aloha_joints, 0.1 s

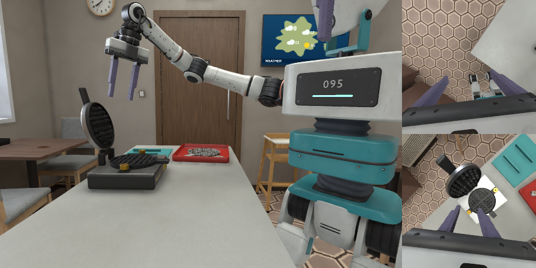R joints 117 56 -87 59 -99 111 -86, 521 -522 303, 15 -14 -98, -99 5 -16, 54. L joints 131 22 -97 63 -59 114 -134, 475 157 387, 0 0 -100, 0 -100 0, 128. Torso joints 335. Base. Camera 829 217 290, -67 -73 -15, -74 67 1
[2.287, 0.377, -1.690, 1.091, -1.026, 1.998, -2.346, 1.00, 2.042, 0.970, -1.514, 1.033, -1.725, 1.940, -1.507, 0.42, 0.335, 0.000, 0.000, 0.000]

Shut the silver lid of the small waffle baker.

[2.287, 0.377, -1.690, 1.091, -1.026, 1.998, -2.347, 1.00, 2.087, 0.968, -1.530, 0.999, -1.787, 1.908, -1.909, 0.42, 0.335, 0.000, 0.000, 0.000]
